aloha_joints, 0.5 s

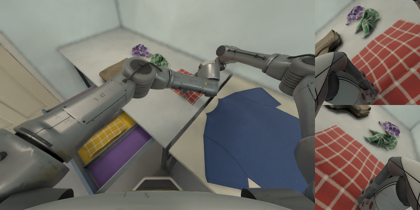R joints 72 52 -80 63 116 -43 -38, 795 -313 838, 0 1 -100, 65 76 1, 0, tips 18 45 134, 25 52 135, 8 54 136, -11 52 131. L joints 89 -6 -94 58 62 -90 126, 668 -184 839, 0 1 -100, -77 -64 -1, 0, tips 19 -53 132, 27 -57 137, 6 -48 133, -11 -52 132. Torso joints 682. Base. Head 0 52. Camera 133 -3 1374, 62 0 -79, 0 -100 0
[1.548, -0.104, -1.640, 1.015, 1.078, -1.579, 2.202, 0.00, 0.019, -0.053, 0.132, 0.027, -0.057, 0.137, 0.006, -0.048, 0.133, -0.011, -0.052, 0.132, 1.258, 0.916, -1.395, 1.096, 2.018, -0.748, -0.659, 0.00, 0.018, 0.045, 0.134, 0.025, 0.052, 0.135, 0.008, 0.054, 0.136, -0.011, 0.052, 0.131, 0.682, 0.000, 0.000, 0.000, -0.002, 0.900]

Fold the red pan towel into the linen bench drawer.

[1.552, -0.100, -1.634, 1.022, 1.079, -1.586, 2.201, 0.00, 0.021, -0.076, 0.120, 0.020, -0.035, 0.126, 0.006, -0.044, 0.130, -0.011, -0.052, 0.132, 1.261, 0.921, -1.395, 1.104, 2.016, -0.750, -0.653, 0.00, 0.021, 0.074, 0.119, 0.020, 0.034, 0.127, 0.006, 0.043, 0.130, -0.011, 0.051, 0.131, 0.682, 0.000, 0.000, 0.000, -0.002, 0.900]
